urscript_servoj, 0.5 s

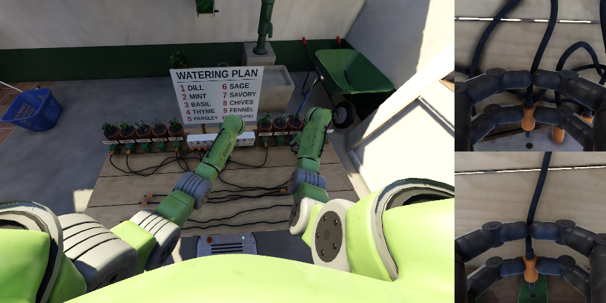R joints 25 21 22 61 127 132 16, 526 -429 42, -5 -5 -100, 1 100 -5, 0, tips 19 -8 131, 18 7 130, -18 11 129, -18 -12 129. L joints -30 18 34 45 113 136 66, 520 18 41, -3 31 -95, -1 95 31, 0, tips 19 8 131, 18 -6 131, -18 -12 129, -18 10 129. Torso joints 730. Base. Camera 103 -6 762, 53 -3 -85, -6 -100 0
servoj([0.4434, 0.3650, 0.3764, 1.0616, 2.2249, 2.3055, 0.2781]) # right
rq_move(255) # right
set_thumb([0.019, -0.008, 0.131]) # right
set_index([0.018, 0.007, 0.130]) # right
set_middle([-0.018, 0.011, 0.129]) # right
set_ring([-0.018, -0.012, 0.129]) # right
servoj([-0.5225, 0.3072, 0.5947, 0.7933, 1.9771, 2.3800, 1.1544]) # left
rq_move(255) # left
set_thumb([0.019, 0.008, 0.131]) # left
set_index([0.018, -0.006, 0.131]) # left
set_middle([-0.018, -0.012, 0.129]) # left
set_ring([-0.018, 0.010, 0.129]) # left
set_torso([0.730])
set_base([0.000, 0.000, 0.0000])

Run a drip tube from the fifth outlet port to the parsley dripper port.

servoj([0.4371, 0.3870, 0.3504, 1.0553, 2.2584, 2.2666, 0.3221]) # right
set_thumb([0.019, 0.012, 0.114]) # right
set_index([0.018, -0.023, 0.104]) # right
set_middle([-0.018, -0.016, 0.108]) # right
set_ring([-0.018, 0.017, 0.107]) # right
servoj([-0.5139, 0.3380, 0.5619, 0.7883, 1.9954, 2.3419, 1.1772]) # left
set_thumb([0.019, -0.012, 0.114]) # left
set_index([0.018, 0.023, 0.105]) # left
set_middle([-0.018, 0.015, 0.108]) # left
set_ring([-0.018, -0.017, 0.108]) # left
set_base([0.000, 0.000, 0.0004])
